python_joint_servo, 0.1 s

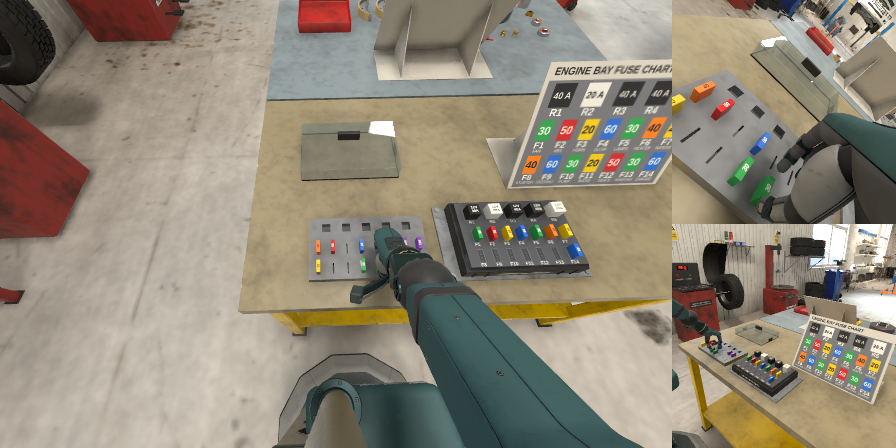R joints -90 2 134 6 0, 46 437 61, 0 0 -100, 0 100 0, 19, tips 15 23 124, 16 71 125, 6 43 74. Torso joints 480. Base. Head 88 62. Camera -58 238 612, 2 47 -88, 100 -4 0
arm.servo_j([-1.569, 0.043, 2.340, 0.111, -0.004])
arm.gripper.move(0.019)
arm.move_thumb(0.015, 0.023, 0.124)
arm.move_index(0.016, 0.071, 0.125)
arm.move_middle(0.006, 0.043, 0.074)
torso.move(0.480)
base.move(0.000, 0.000, 0.000)
head.move(1.536, 1.082)

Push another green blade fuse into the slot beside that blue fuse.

arm.servo_j([-1.569, 0.083, 2.359, 0.050, -0.004])
arm.move_thumb(0.016, 0.023, 0.124)
arm.move_index(0.015, 0.071, 0.125)
